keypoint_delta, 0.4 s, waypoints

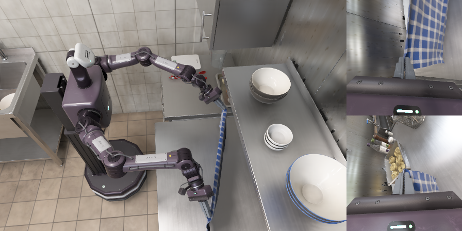R 134 1095 265, 36 49 -79, -66 73 16, 2. L 271 1097 852, 69 56 -45, -57 81 13, 2. Camera 2172, -1 81 59, 100 2 0

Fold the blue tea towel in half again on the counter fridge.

R450530513482516502486507501 L450524513478523505488519503
